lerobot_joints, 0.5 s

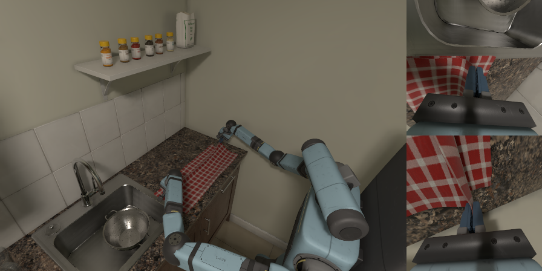R joints 53 37 -17 51 -139 81 -102, 780 -624 980, 37 0 -93, 93 0 37, 2. L joints 79 9 -89 62 63 -71 -34, 780 28 981, 36 0 -93, 93 0 36, 2. Torso joints 351. Camera 200 655 1921, 42 -72 -54, -84 -53 6
{"right_j1.pos": 52.7, "right_j2.pos": 36.9, "right_j3.pos": -16.8, "right_j4.pos": 50.9, "right_j5.pos": -139.4, "right_j6.pos": 80.6, "right_j7.pos": -101.8, "right_grip.pos": 2, "left_j1.pos": 78.9, "left_j2.pos": 9.3, "left_j3.pos": -88.8, "left_j4.pos": 61.5, "left_j5.pos": 63.0, "left_j6.pos": -71.5, "left_j7.pos": -33.6, "left_grip.pos": 2, "t1.pos": 350.6}

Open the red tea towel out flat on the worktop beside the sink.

{"right_j1.pos": 55.4, "right_j2.pos": 34.8, "right_j3.pos": -18.4, "right_j4.pos": 44.3, "right_j5.pos": -140.5, "right_j6.pos": 78.6, "right_j7.pos": -103.6, "right_grip.pos": 1, "left_j1.pos": 77.7, "left_j2.pos": 7.0, "left_j3.pos": -88.6, "left_j4.pos": 55.8, "left_j5.pos": 64.0, "left_j6.pos": -70.6, "left_j7.pos": -37.1, "left_grip.pos": 1, "t1.pos": 350.5}
